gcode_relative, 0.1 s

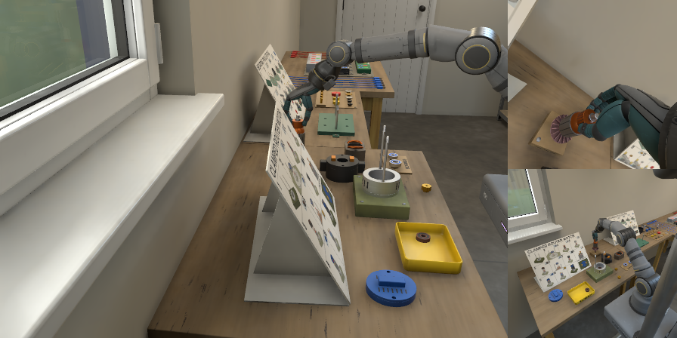R 667 -123 167, 0 0 -100, 98 -20 0, 24, tips 13 21 104, 17 57 105, 3 58 105. Base. Camera 572 1120 575, 16 -90 -40, -99 -17 -1

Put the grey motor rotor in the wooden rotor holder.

G91 G1 X-0.7 Y0.2 Z-0.6 A0.0 B0.0 C0.0 S9.2
M100 (thumb) -1.0 -0.6 0.6
